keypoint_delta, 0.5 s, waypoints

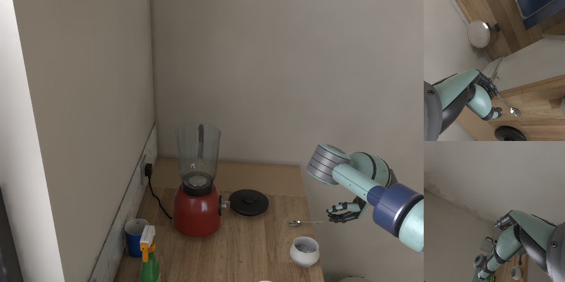R 827 478 1017, -97 -8 -24, -25 9 97, 96, tips 15 -12 123, 21 106 124, 4 106 125, -13 107 122. L 432 904 1164, -92 36 12, -38 -86 -35, 28, tips 15 -25 124, 23 -69 126, 7 -69 125, -10 -41 66. Camera 1876, 1 48 88, 100 -3 0

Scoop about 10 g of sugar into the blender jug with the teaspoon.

R500500500500500500500499500t500500500 L492535441535458622525477587t500500500i500500500m500500500r500500500
